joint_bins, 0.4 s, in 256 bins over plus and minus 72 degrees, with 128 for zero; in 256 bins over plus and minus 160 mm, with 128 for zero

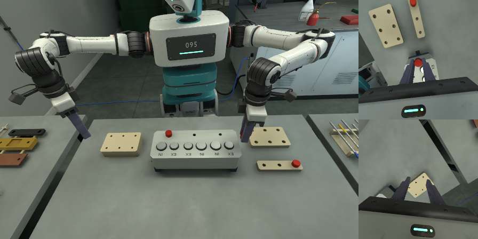R joints 131 72 -118 97 -77 100 -102, 420 -432 228, 0 0 -100, -82 -57 0, 55. L joints 98 34 -91 95 -83 93 -43, 477 147 164, 1 0 -100, 97 -24 0, 25. Torso joints 341. Base. Camera 858 -93 664, -71 1 -71, 9 99 -7

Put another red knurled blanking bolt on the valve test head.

128 128 128 128 128 128 128 111 130 106 127 128 132 126 178 0 128 128 128 128
